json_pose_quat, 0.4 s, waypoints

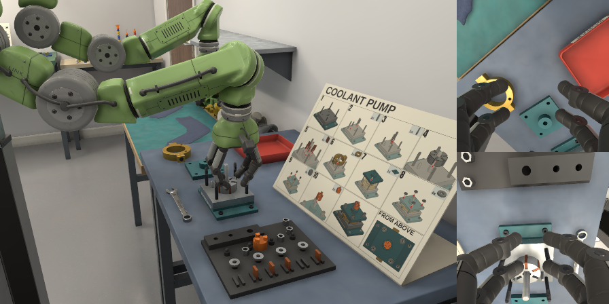R 483 -140 105, -3 14 -99, -98 -19 0, 22, tips 18 -19 147, 18 19 146, -18 19 147, -18 -19 147. L 480 286 170, 0 0 -100, 89 -46 0, 55, tips 19 35 146, 18 -36 146, -18 -35 147, -18 35 146. Base. Camera 369 -899 481, 13 92 -38, 99 -14 -1
{"right": {"position": [0.483, -0.140, 0.105], "rotation": [0.046, -0.768, 0.636, 0.057], "gripper": 0.022, "thumb": [0.018, -0.019, 0.147], "index": [0.018, 0.019, 0.146], "middle": [-0.018, 0.019, 0.147], "ring": [-0.018, -0.019, 0.147]}, "left": {"position": [0.480, 0.286, 0.170], "rotation": [0.001, 0.853, 0.522, 0.001], "gripper": 0.055, "thumb": [0.019, 0.035, 0.146], "index": [0.018, -0.036, 0.146], "middle": [-0.018, -0.035, 0.147], "ring": [-0.018, 0.035, 0.146]}, "base": [0.000, 0.000, 0.000]}

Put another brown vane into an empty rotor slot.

{"right": {"position": [0.485, -0.302, 0.071], "rotation": [0.027, -0.777, 0.628, 0.037], "ring": [-0.018, -0.019, 0.146]}, "left": {"rotation": [0.000, 0.853, 0.522, 0.002]}}
